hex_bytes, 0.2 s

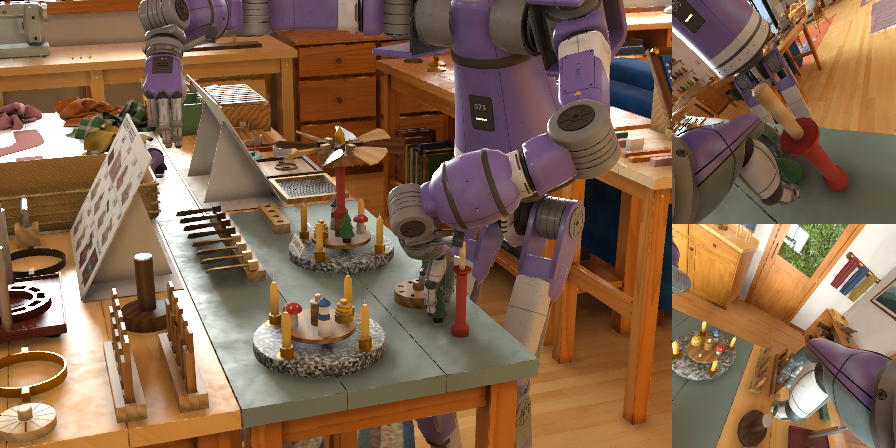R -281 373 1570, 0 100 0, 5 0 -100, 27, tips 15 26 125, 23 68 125, 6 68 125, -10 40 66. L 167 661 1519, 0 100 0, -41 0 -91, 45, tips 15 -17 124, 24 -77 125, 6 -77 125, -10 -40 66. Base. Camera 701, -1 32 95, 100 2 0

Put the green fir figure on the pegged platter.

800800800800800800B778008008008008008008008008008008008008027FB84F80080080086E800800800800800800800800800800800800800800800
